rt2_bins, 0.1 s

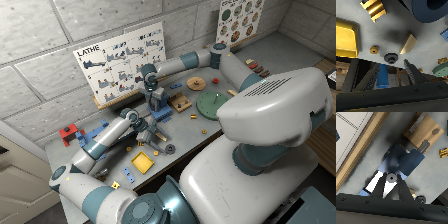R 592 -62 113, -1 -1 -100, -86 -50 1, 33. L 383 0 60, -49 -42 -77, 65 -76 0, 80. Base. Camera 48 221 926, 47 -33 -82, -56 -83 1

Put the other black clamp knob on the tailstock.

0 128 128 127 128 128 128 255 128 128 128 128 128 128 95 128 128 128
